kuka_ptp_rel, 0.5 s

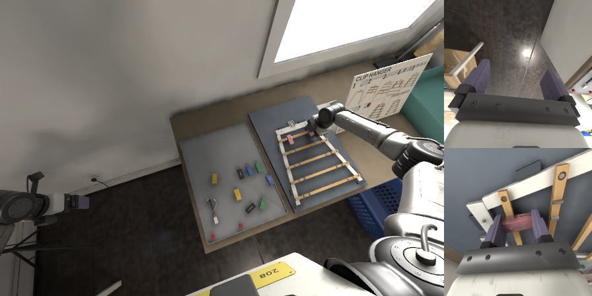R joints 34 64 -63 69 77 -59 -88, 436 -573 42, 0 0 -100, -100 -2 0, 47. L joints 3 68 -11 112 67 -91 24, 386 471 210, 0 0 -100, 0 -100 0, 94. Torso joints 517. Base. Head -18 69. Camera 213 -18 801, 35 -11 -93, -31 -95 0

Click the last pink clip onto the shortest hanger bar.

R: PTP_REL {A1 0.29, A2 0.65, A3 0.25, A4 1.09, A5 -0.08, A6 -0.72, A7 0.49}
R: GRIP(38.0)
L: PTP_REL {A1 0.10, A2 -0.14, A3 -0.12, A4 -0.06, A5 -0.12, A6 0.01, A7 0.00}
